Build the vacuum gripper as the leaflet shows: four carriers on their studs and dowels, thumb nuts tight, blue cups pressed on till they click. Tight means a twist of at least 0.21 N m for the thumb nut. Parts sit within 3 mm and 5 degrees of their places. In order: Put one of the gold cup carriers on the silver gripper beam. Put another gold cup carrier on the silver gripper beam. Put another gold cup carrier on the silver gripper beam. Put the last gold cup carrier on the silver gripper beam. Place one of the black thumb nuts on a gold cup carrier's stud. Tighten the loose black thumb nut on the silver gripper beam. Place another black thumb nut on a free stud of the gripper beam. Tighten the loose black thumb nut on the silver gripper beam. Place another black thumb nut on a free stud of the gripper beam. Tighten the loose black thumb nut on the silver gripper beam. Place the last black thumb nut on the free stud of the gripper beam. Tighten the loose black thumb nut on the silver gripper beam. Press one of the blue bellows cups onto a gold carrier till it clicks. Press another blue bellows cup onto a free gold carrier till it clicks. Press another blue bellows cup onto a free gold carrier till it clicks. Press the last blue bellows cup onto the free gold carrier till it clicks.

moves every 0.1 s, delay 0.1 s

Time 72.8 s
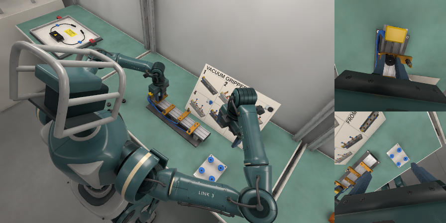C553 R560664346500600500533500406110e559633275 L490710431500600500581500559027e417645442

L500500500500562500500
L500500500500563500500
L500500500500563500500
L500500500500562500500
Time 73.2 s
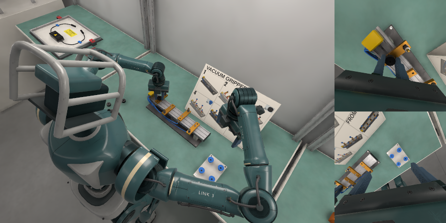C553 R560664346500600500533500406110e559633275 L490710431500600500597500475027e417646442

Re500501500 L500500500500562500500e500497500
L500500500500562500500
L500500500500562500500
L500500500500562500500
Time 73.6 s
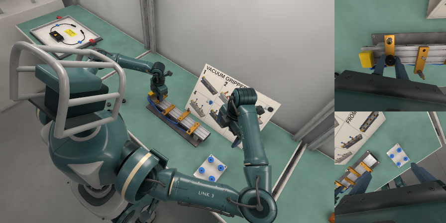C553 R560664346500600500533500406110e559634275 L490710431500600500542500409027e417646442

L500500500500563500500
L500500500500562500500
L500500500500563500500
L500500500500561500500
